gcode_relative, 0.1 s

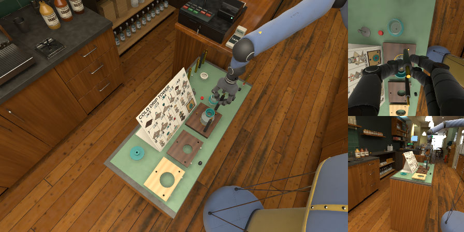R 641 -316 1052, -3 -2 -100, -100 1 3, 6, tips 0 -16 176, 15 18 178, -15 7 176. Base. Camera 593 352 1910, 21 -43 -88, -82 -56 8

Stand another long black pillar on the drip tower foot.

G91 G1 X-2.7 Y1.9 Z-6.5 A0.0 B0.0 C0.0 S0.0
